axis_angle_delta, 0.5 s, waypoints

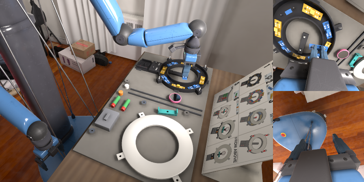R 136 -214 553, 0 0 -100, 0 -100 0, 94. L 544 349 842, 0 0 -100, 32 -95 0, 13. Base. Camera 658 -408 1393, -32 65 -69, 88 47 3

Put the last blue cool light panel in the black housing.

right position: 0.0 0.0 0.0
left position: 3.6 10.5 -0.2; rotation: 0.02 -0.01 1.00 21.5; gripper: 0.0
base: 0.0 0.0 0.0
